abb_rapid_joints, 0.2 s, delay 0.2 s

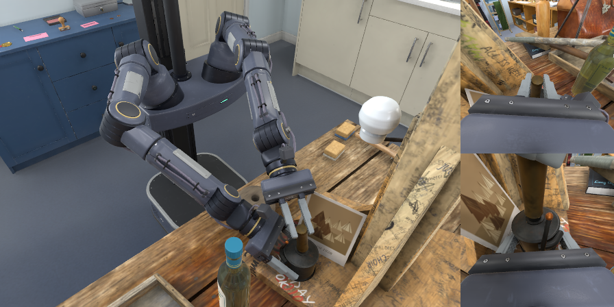R joints 31 80 44 57 -14 2 -60, 799 -212 61, 83 34 -43, 38 -93 -1, 78. L joints -31 93 -7 19 -43 14 24, 795 -222 186, 83 -39 -39, -48 -86 -18, 24. Torso joints 520. Camera 995 -570 748, -58 46 -67, 63 77 -1
T_ROB_R: MoveAbsJ [31.4,79.7,43.7,56.7,-14.0,2.1,-59.7], vmax, fine, tool0;
T_ROB_R: g_MoveTo 78.0;
T_ROB_L: MoveAbsJ [-30.7,92.5,-7.0,19.2,-43.2,14.2,24.3], vmax, fine, tool0;
T_ROB_L: g_MoveTo 23.7;
Set_torso [519.8];

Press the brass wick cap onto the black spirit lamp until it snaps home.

T_ROB_R: MoveAbsJ [31.2,79.7,43.2,56.6,-13.9,2.0,-59.6], vmax, fine, tool0;
T_ROB_R: g_MoveTo 74.0;
T_ROB_L: MoveAbsJ [-29.1,91.8,-3.0,19.9,-41.4,13.8,21.7], vmax, fine, tool0;
T_ROB_L: g_MoveTo 0.3;
